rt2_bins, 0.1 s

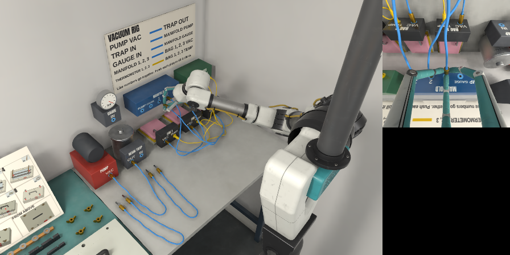R 766 -285 202, 69 -3 -72, 40 85 35, 12, tips 0 -13 199, 12 8 200, -9 5 198. Base. Camera -149 555 1101, 51 -57 -64, -74 -67 0

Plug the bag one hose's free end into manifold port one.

0 129 127 128 128 128 132 255 128 128 128 128 128 128 128 128 128 128 128 128
